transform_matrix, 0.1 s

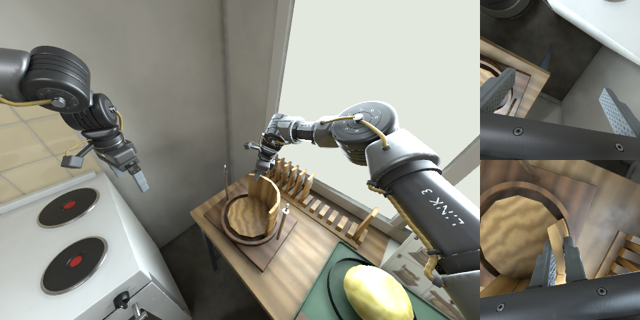R 660 -15 177, 3 26 -97, 99 -12 0, 12. L 442 363 342, 0 0 -100, 41 91 0, 110. Base. Camera 136 8 683, 78 7 -62, 9 -100 0
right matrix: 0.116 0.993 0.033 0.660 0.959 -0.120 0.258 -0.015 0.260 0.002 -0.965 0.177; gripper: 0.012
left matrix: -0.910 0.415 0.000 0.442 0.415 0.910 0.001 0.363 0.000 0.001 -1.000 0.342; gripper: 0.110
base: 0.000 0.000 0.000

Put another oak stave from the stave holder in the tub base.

right matrix: 0.116 0.993 0.025 0.659 0.959 -0.118 0.257 -0.014 0.258 -0.006 -0.966 0.176; gripper: 0.027
left matrix: -0.910 0.415 0.000 0.442 0.415 0.910 0.001 0.363 0.000 0.000 -1.000 0.342
